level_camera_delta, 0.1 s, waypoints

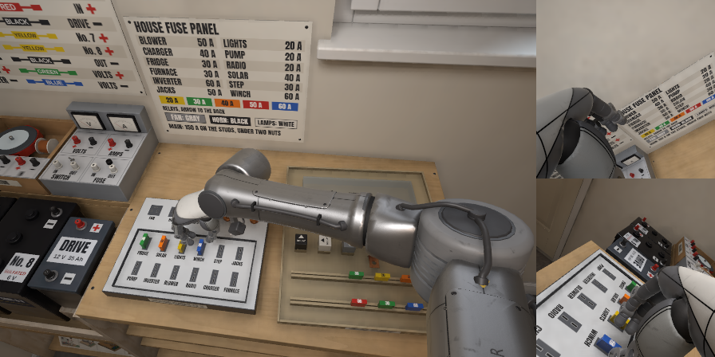R -170 619 359, -4 100 0, -100 -4 6, 24, tips 15 31 134, 26 71 135, 7 70 135, -11 43 71. L -247 91 438, 0 100 0, -2 0 -100, 104, tips 9 10 133, 25 -112 135, 7 -113 135, -11 -113 131. Base. Camera 711, -2 76 65, 100 3 0

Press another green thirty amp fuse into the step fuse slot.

R535492490499519496503t500499500i500501500m500502500r500501499 L501500499 B500501500
